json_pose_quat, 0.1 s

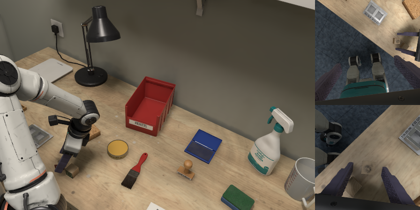R 365 -241 919, 7 41 -91, 98 -17 0, 69. L 366 -68 1195, 0 0 -100, 0 -100 0, 128. Camera -269 -367 1713, 72 -23 -65, -23 -97 9
{"right": {"position": [0.365, -0.241, 0.919], "rotation": [0.138, -0.748, -0.628, -0.165], "gripper": 0.069}, "left": {"position": [0.366, -0.068, 1.195], "rotation": [0.000, -1.000, 0.000, 0.000], "gripper": 0.128}}

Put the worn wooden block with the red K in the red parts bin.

{"right": {"position": [0.366, -0.236, 0.908], "rotation": [0.137, -0.748, -0.627, -0.166], "gripper": 0.050}}
